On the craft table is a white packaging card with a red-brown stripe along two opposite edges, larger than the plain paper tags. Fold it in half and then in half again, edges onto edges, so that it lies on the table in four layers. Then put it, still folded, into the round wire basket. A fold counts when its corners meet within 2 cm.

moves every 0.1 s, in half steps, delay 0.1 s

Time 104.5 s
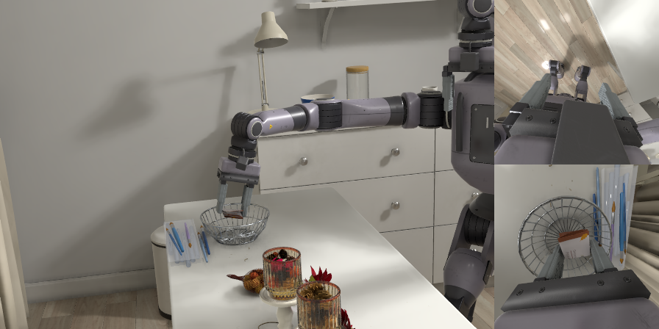C516 R480637616478597491404477482051e546585667 L612570571500600500420500560094e683529573

R503546501
R503542501
R501532502
R501522502
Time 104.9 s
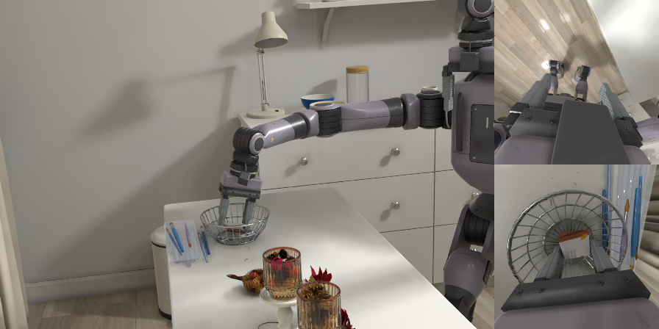C516 R480645616478597492404477482051e546589668 L612570571500600500420500560094e683529573

R500512500
hold
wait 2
R500500500500500500510
hold
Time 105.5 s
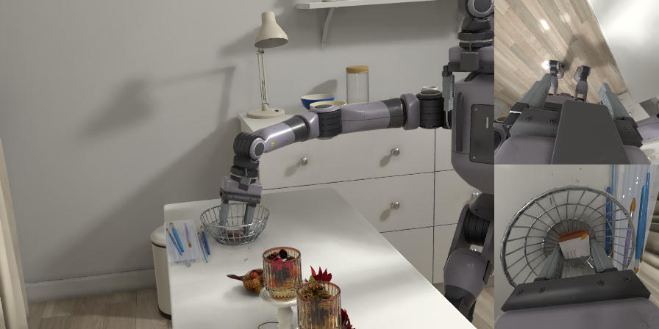C516 R480647616478597491404476482051e546590668 L612570571500600500420500560094e683529573

hold
hold
R500500500
hold
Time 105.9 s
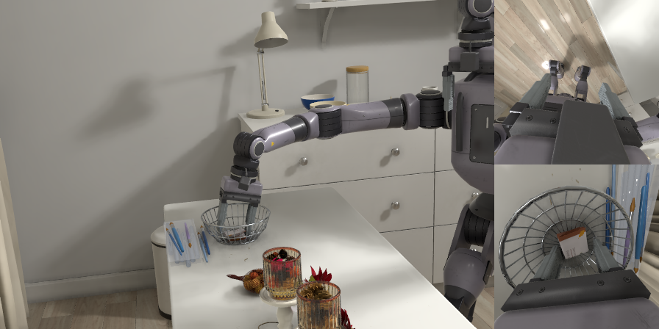C516 R480647616478597491404476482061e546590668 L612570571500600500420500560094e683529573

R500494500
R500488500
R501474502
R501458502
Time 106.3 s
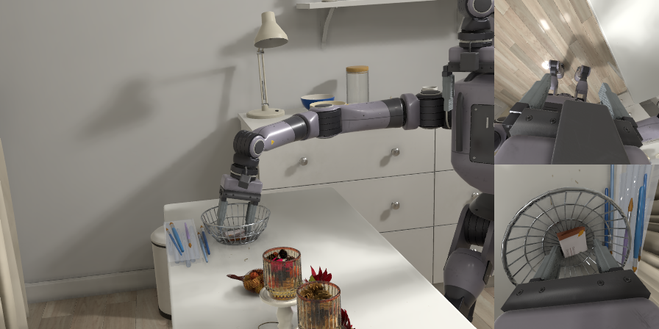C516 R480645616478597492404477482061e546589668 L612570571500600500420500560094e683529573

R503438501
R508422503
R514412507
R520410511
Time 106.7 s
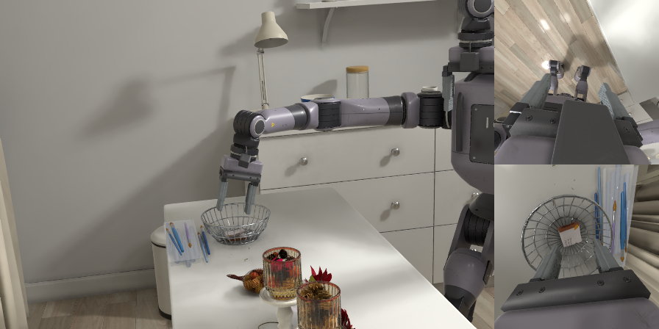C516 R482628617478597491404477482061e546583670 L612570571500600500420500560094e683529573

R528412514
R536416517
R537430519
R533450516500500500500
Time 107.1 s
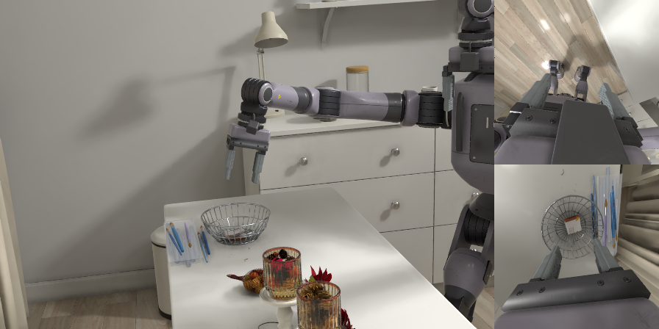C516 R488613619478597491404476482061e546578675 L612570571500600500420500560094e683529573

R524470509
hold
hold
R500502500
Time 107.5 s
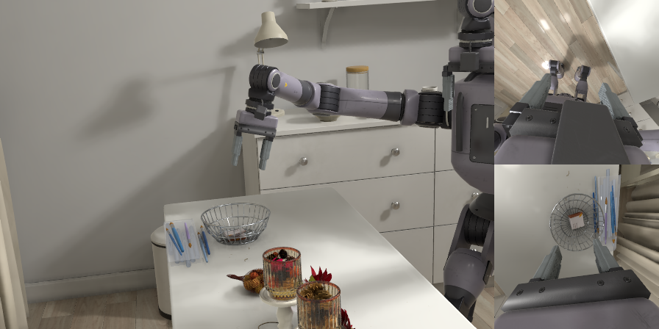C516 R492607621478597491404476482061e547576679 L612570571500600500420500560094e683529573

hold
hold
hold
hold
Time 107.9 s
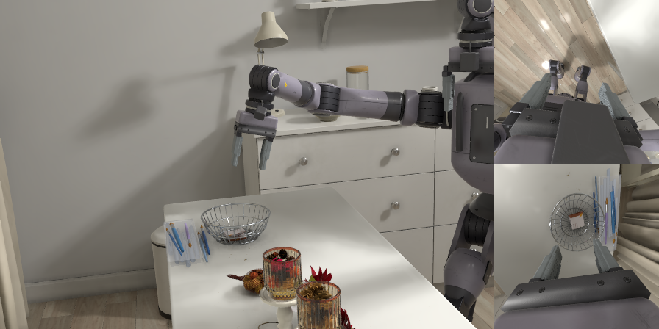C516 R492607621478597491404477482061e547576679 L612570571500600500420500560094e683529573

hold
hold
